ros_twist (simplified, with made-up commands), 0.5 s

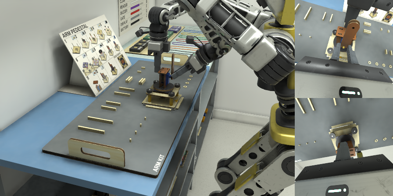R 457 18 150, 0 0 -100, 4 -100 0, 0. L 383 15 138, 76 4 -65, 4 -100 -1, 22. Base. Camera 97 1110 588, 31 -84 -44, -94 -35 1

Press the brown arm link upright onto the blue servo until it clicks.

right_twist: {linear: {x: 0.000, y: 0.000, z: 0.000}, angular: {x: 0.00, y: 0.00, z: 0.00}}
right_gripper: {position: 0.000}
left_twist: {linear: {x: 0.011, y: 0.002, z: 0.000}, angular: {x: 0.01, y: -0.01, z: 0.00}}
left_gripper: {position: 0.010}
cmd_vel: {linear: {x: 0.000, y: 0.000}, angular: {z: 0.000}}
